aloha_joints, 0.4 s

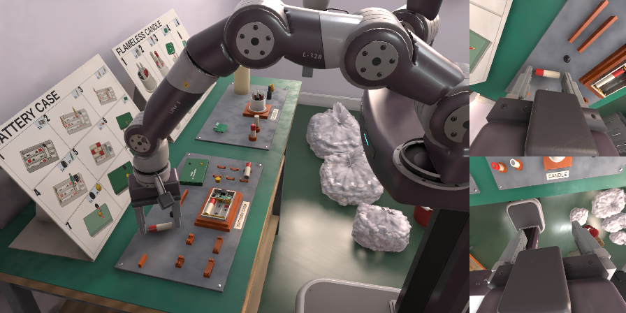R joints 29 -5 27 127 0 30 -29, 276 -308 999, 0 0 -100, 0 -100 0, 94. L joints 1 60 12 70 0 38 -67, 555 199 828, 0 0 -100, -91 -42 0, 61. Torso joints 725. Camera 295 755 1418, 14 -80 -58, -98 -18 0
[0.022, 1.045, 0.212, 1.219, 0.002, 0.664, -1.164, 0.65, 0.508, -0.082, 0.477, 2.224, 0.002, 0.523, -0.509, 1.00, 0.725]

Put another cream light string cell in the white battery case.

[0.021, 1.049, 0.209, 1.214, 0.002, 0.670, -1.162, 0.12, 0.508, -0.082, 0.477, 2.224, 0.001, 0.524, -0.509, 1.00, 0.725]
